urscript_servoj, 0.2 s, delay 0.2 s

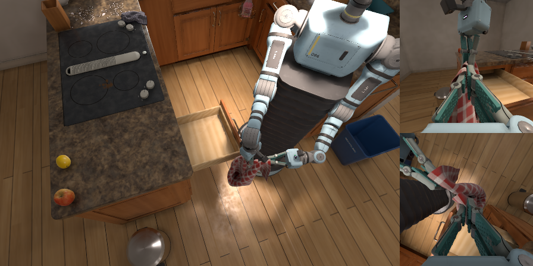R joints 51 -8 49 6 -101 118, 515 -103 999, -3 19 -98, 93 -34 -9, 2. L joints 15 -5 58 95 -58 70, 481 -27 995, 51 -86 -2, -86 -51 0, 2. Torso joints 503. Camera 923 -159 1970, -39 -20 -90, -45 89 0
servoj([0.8892, -0.1404, 0.8590, 0.1068, -1.7605, 2.0602]) # right
rq_move(250) # right
servoj([0.2636, -0.0916, 1.0091, 1.6517, -1.0056, 1.2270]) # left
rq_move(251) # left
set_torso([0.503])

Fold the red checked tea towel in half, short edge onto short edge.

servoj([0.9006, -0.1474, 0.8326, 0.0647, -1.7452, 2.0472]) # right
rq_move(255) # right
servoj([0.2486, -0.1136, 1.0300, 1.6156, -0.9728, 1.2400]) # left
rq_move(255) # left
